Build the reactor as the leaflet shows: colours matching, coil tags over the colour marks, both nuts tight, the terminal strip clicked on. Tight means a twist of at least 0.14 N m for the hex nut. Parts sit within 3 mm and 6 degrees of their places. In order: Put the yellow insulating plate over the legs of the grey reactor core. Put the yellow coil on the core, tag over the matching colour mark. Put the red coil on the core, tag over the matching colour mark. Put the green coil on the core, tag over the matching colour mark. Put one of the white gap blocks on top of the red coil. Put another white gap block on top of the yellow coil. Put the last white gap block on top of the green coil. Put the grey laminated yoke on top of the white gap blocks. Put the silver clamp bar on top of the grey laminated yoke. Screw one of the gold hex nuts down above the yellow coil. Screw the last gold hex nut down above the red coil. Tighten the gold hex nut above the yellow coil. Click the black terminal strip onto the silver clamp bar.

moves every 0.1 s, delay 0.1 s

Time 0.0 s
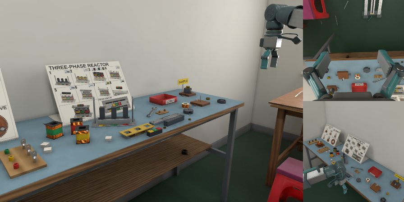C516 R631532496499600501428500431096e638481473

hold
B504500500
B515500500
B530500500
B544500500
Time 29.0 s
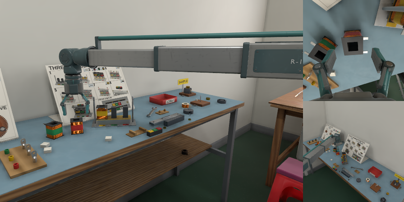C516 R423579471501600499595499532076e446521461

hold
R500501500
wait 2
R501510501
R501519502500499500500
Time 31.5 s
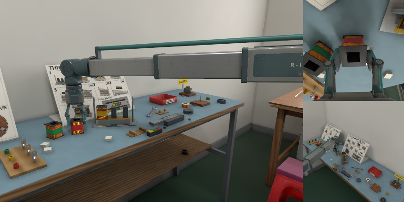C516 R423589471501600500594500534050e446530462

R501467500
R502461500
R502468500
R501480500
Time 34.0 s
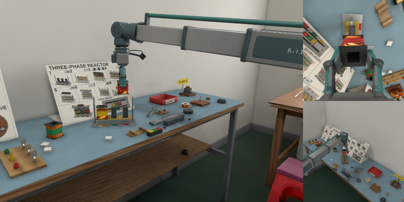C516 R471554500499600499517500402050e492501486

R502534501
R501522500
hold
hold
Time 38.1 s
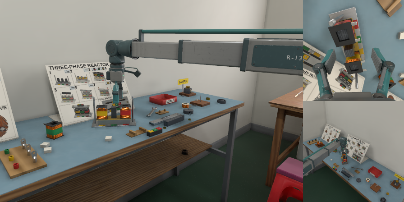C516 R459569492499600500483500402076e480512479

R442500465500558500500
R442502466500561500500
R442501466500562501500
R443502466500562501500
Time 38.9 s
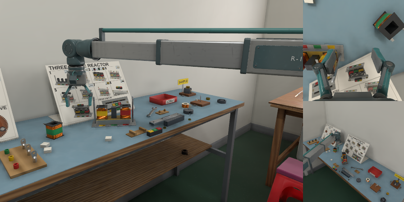C516 R421571470500600501400500495076e444514460

R446517468500547500500
R457521473500537501500
R468523480500527501500
R481518488500516501500
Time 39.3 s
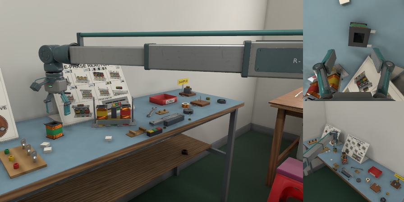C516 R406577461501600501409500540076e430520453

hold
R497504497500503500500
hold
hold
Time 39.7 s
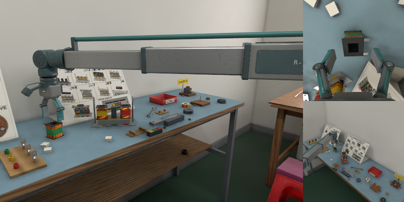C516 R404580459500600501412500547076e427522451

R500500500
R500505501
R501513501
R501521501
R501523500
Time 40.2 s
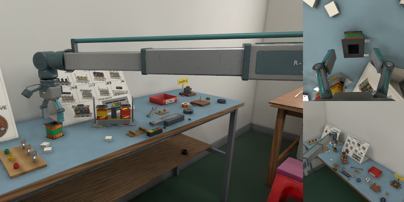C516 R404583459501600501412500547076e427525451

R501519500
R500513499
R500508499
hold
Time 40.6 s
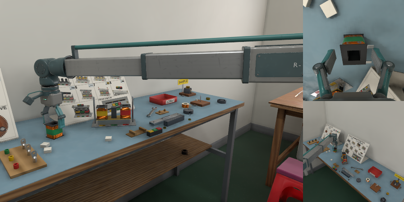C516 R404588459500600501412500547076e428529451

hold
R500500500500500500461
hold
hold
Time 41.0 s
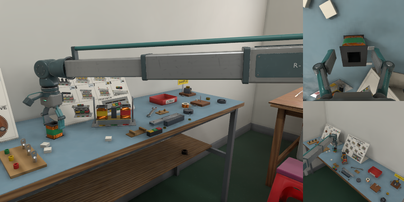C516 R404588459500600501412500547069e428530451

hold
hold
hold
hold
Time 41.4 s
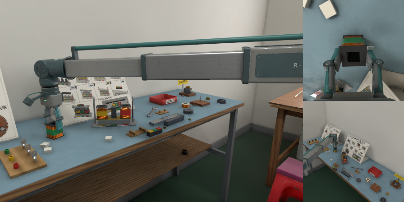C516 R404588459500600501412500547050e428530451

hold
R500491500
R499482500
R499469500
R499462499
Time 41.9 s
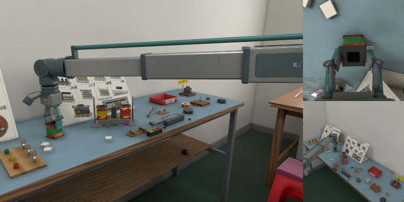C516 R404586459501600501412500547050e427526451

R500468499
hold
R500492500
hold
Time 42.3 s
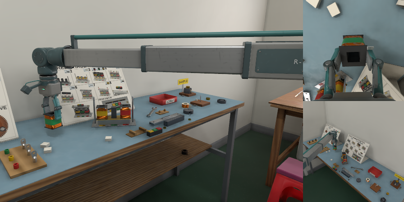C516 R404577459501600501412500547050e427519451

hold
hold
R504485502500493500500
R509470506500485500500
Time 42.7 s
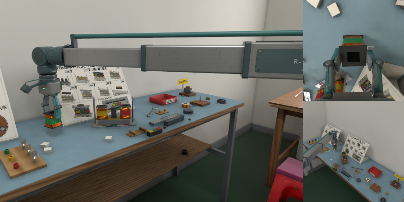C516 R404576459501600501411500545050e427519451

R520456513500474500500
R530451519500464500500
R539455527500455500500
R545460533500448500500
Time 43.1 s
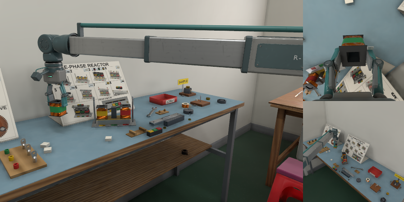C516 R412562465500600502401500511050e435506456

R549465536500444500500
R550469536500441499500
R551476537500440499500
R551482538500439499500
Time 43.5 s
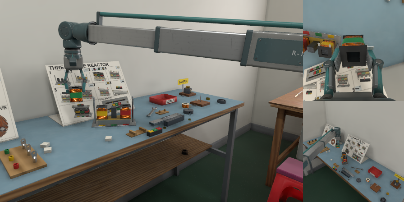C516 R428552476499600501414500449050e451497466

R552488539500440499500
R553495539500440500500
R551504538500443500500
R548514536500447500500
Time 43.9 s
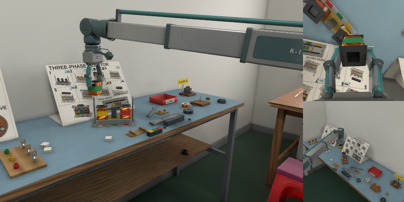C516 R445550489499600500464500407050e467495477

R541526532500455499500
R533534525500463499500
R521536516500474500500
R512532509501484500500
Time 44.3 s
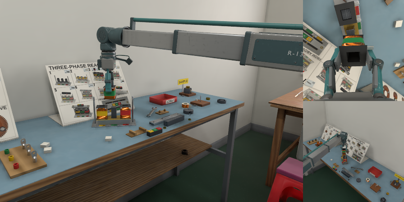C516 R456560498499600500508500400050e477504485

R505521503501492500500
R502510501
hold
hold
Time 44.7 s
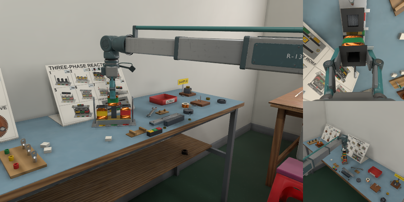C516 R457565499499600500515500401050e479509485

hold
R501501499499500500500
R501504498
R502507498
R501508498
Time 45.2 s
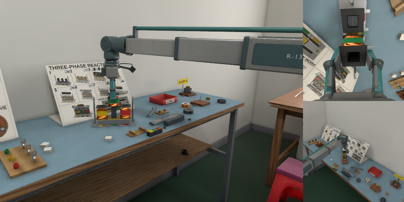C516 R458567499499600500515500401050e479511485

R501507499
R501505499
R501503499
hold
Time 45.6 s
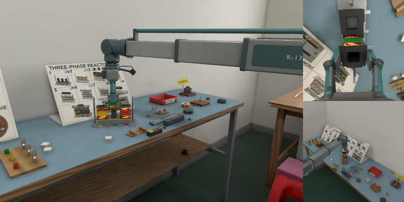C516 R458569499499600500515500401050e479513485

hold
hold
R500509499
R500520500
R500528499
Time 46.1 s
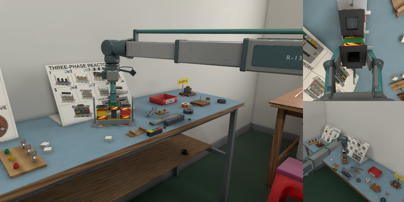C516 R458571498499600500515500401050e479515485

R501529499
R501522499
R500514499
R500507499
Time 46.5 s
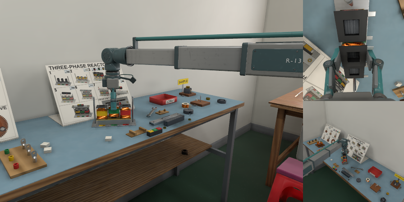C516 R458580499499600500515500401050e479522485

hold
hold
R500502499500500500515
R500502499500499500514
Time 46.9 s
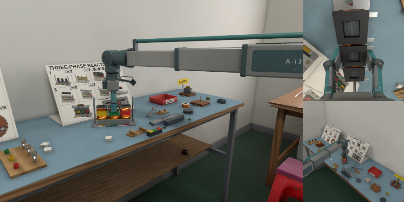C516 R458581499499600500515500401050e479523485

hold
hold
R500500501
hold
